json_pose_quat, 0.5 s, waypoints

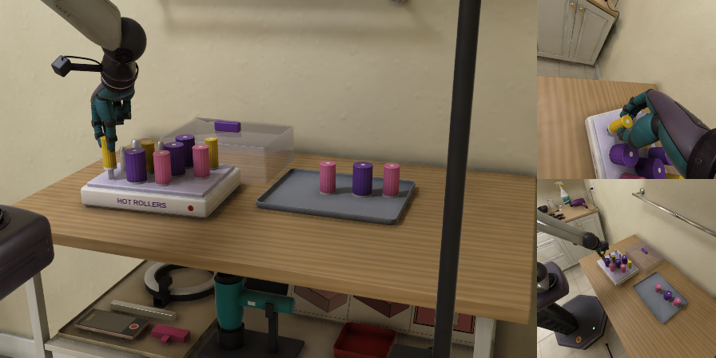R 437 -25 122, 1 1 -100, 71 71 1, 17, tips 15 30 124, 24 63 125, 6 62 125, -10 42 56, -22 42 51. Base. Camera -653 -699 488, 90 29 -34, 30 -95 -2
{"arm": {"position": [0.437, -0.025, 0.122], "rotation": [0.001, 0.383, 0.924, 0.006], "gripper": 0.017, "thumb": [0.015, 0.030, 0.124], "index": [0.024, 0.063, 0.125], "middle": [0.006, 0.062, 0.125], "ring": [-0.010, 0.042, 0.056], "little": [-0.022, 0.042, 0.051]}, "base": [0.000, 0.000, 0.000]}

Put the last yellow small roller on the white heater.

{"arm": {"position": [0.437, -0.024, 0.108], "gripper": 0.002, "thumb": [0.015, 0.045, 0.119], "index": [0.022, 0.055, 0.123], "middle": [0.005, 0.054, 0.122], "ring": [-0.010, 0.043, 0.056], "little": [-0.021, 0.041, 0.051]}}
